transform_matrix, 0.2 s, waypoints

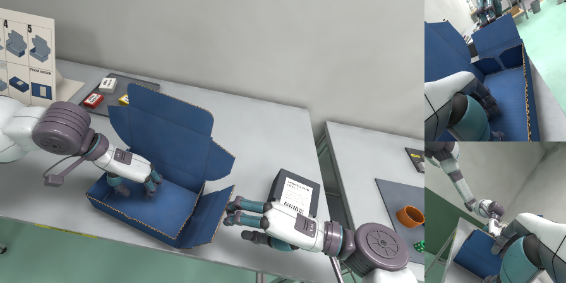R 686 -228 101, -5 65 -76, -7 76 65, 45, tips 21 26 154, 29 91 155, 6 91 155. L 662 58 23, 0 0 -100, -55 84 0, 34, tips 21 -31 153, 30 -86 154, 6 -85 155. Base. Camera 454 -207 599, 63 23 -74, 46 -88 13
right matrix: -0.996 -0.074 -0.052 0.686 -0.089 0.757 0.647 -0.228 -0.008 0.649 -0.761 0.101; gripper: 0.045; thumb: 0.021 0.026 0.154; index: 0.029 0.091 0.155; middle: 0.006 0.091 0.155
left matrix: -0.837 -0.547 0.003 0.662 -0.547 0.837 0.002 0.058 -0.003 0.000 -1.000 0.023; gripper: 0.034; thumb: 0.021 -0.031 0.153; index: 0.030 -0.086 0.154; middle: 0.006 -0.085 0.155
base: 0.000 0.000 0.000

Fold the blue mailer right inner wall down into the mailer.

right matrix: -0.996 -0.070 -0.058 0.687 -0.091 0.764 0.639 -0.210 0.000 0.642 -0.767 0.104; gripper: 0.044; middle: 0.005 0.090 0.155
left matrix: -0.839 -0.544 0.001 0.663 -0.544 0.839 0.003 0.059 -0.003 0.002 -1.000 0.011; gripper: 0.033; thumb: 0.021 -0.032 0.153; index: 0.030 -0.086 0.155; middle: 0.006 -0.086 0.154
